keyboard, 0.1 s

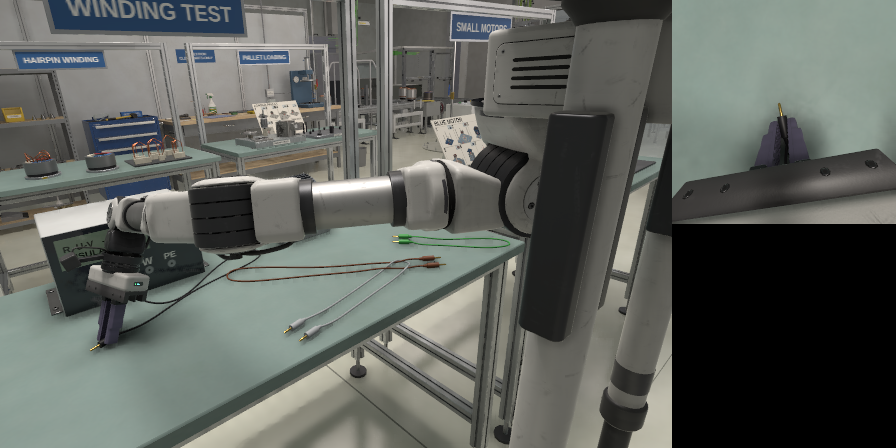R -439 427 628, -21 91 -37, -88 -1 48, 12. Base. Camera 442, -2 34 94, 100 5 0

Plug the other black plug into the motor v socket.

> d3 r14 w2 e1 x12
